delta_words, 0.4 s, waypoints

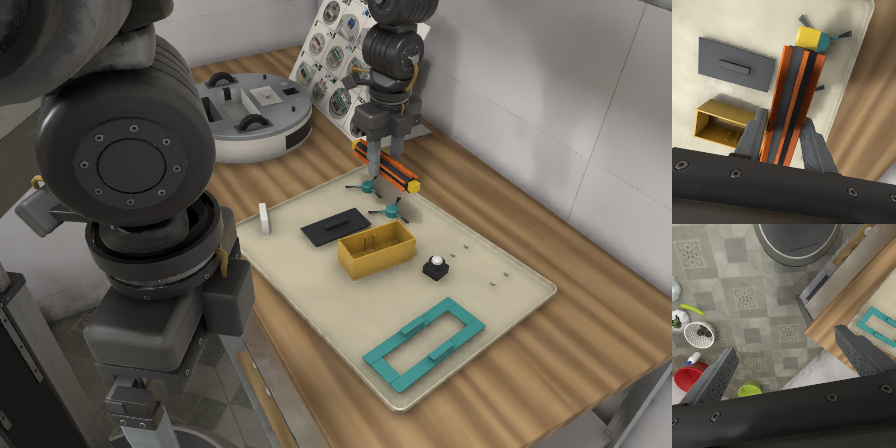R -96 332 220, 0 100 0, 16 0 99, 110. L 89 536 803, 0 100 -1, 83 1 56, 37. Base. Camera 668, 0 64 76, 100 0 0

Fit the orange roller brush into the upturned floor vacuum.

R right 0 L left 118 up 4 away 125 tipaway 1 cw 3 close 10 B500500500
